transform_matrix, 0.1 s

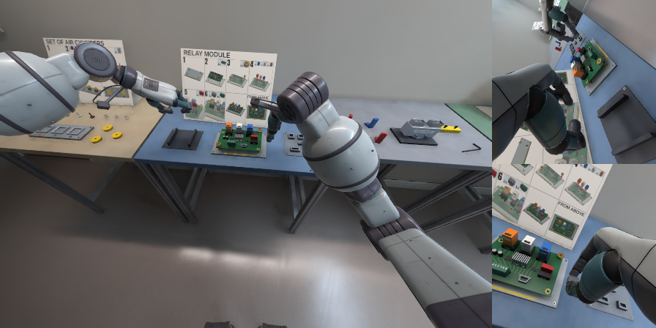R 702 -70 96, 6 16 -99, 99 -17 3, 0, tips 21 43 153, 24 72 155, 9 55 79. L 780 285 134, 49 -6 -87, 2 100 -6, 17, tips 25 -32 133, 25 -85 135, 9 -54 92. Base. Camera 228 3 493, 64 2 -77, 4 -100 0
right matrix: 0.161 0.985 0.056 0.702 0.973 -0.168 0.161 -0.070 0.168 0.029 -0.985 0.096; gripper: 0.000; thumb: 0.021 0.043 0.153; index: 0.024 0.072 0.155; middle: 0.009 0.055 0.079
left matrix: -0.872 0.018 0.489 0.780 -0.015 0.998 -0.063 0.285 -0.489 -0.062 -0.870 0.134; gripper: 0.017; thumb: 0.025 -0.032 0.133; index: 0.025 -0.085 0.135; middle: 0.009 -0.054 0.092
base: 0.000 0.000 0.000

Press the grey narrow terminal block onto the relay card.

right matrix: 0.160 0.986 0.057 0.701 0.972 -0.167 0.163 -0.017 0.170 0.030 -0.985 0.096; thumb: 0.022 0.054 0.150; index: 0.026 0.060 0.151
left matrix: -0.871 0.018 0.490 0.780 -0.016 0.998 -0.064 0.285 -0.490 -0.063 -0.869 0.135; middle: 0.009 -0.054 0.093
